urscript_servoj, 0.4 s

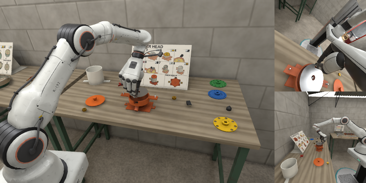R joints 25 46 64 -52 136 118, 552 -253 124, 4 9 -99, -96 27 -1, 0, tips 21 56 176, 23 75 178, 9 64 89, -14 62 79, -31 60 72. Torso joints 523. Base. Camera -239 -410 627, 84 15 -52, 13 -99 -7
servoj([0.4438, 0.8003, 1.1184, -0.9067, 2.3659, 2.0532])
rq_move(255)
set_thumb([0.021, 0.056, 0.176])
set_index([0.023, 0.075, 0.178])
set_middle([0.009, 0.064, 0.089])
set_ring([-0.014, 0.062, 0.079])
set_little([-0.031, 0.060, 0.072])
set_torso([0.523])
set_base([0.000, 0.000, 0.0000])

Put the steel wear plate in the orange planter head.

servoj([0.4453, 0.7970, 1.1455, -0.8626, 2.3033, 2.0938])
set_thumb([0.027, 0.090, 0.160])
set_index([0.030, 0.040, 0.160])
